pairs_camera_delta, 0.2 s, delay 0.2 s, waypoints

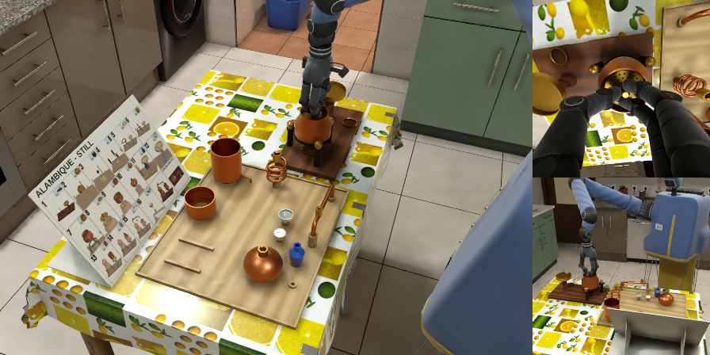R 145 -203 1520, 0 74 67, -54 56 -63, 0, tips 0 -11 176, 15 11 177, -15 6 177. Base. Camera 1046, 0 -74 -67

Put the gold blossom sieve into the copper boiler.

position x=+0 y=+0 z=+0 rotation rx=-0.2 ry=-0.3 rz=-0.1 grip=+20 thumb thumb_x=+0 thumb_y=-10 thumb_z=+1 index index_x=+0 index_y=+10 index_z=+1 middle middle_x=+0 middle_y=+18 middle_z=+2 | base forward=+1 left=+0 turn_left=+0.0
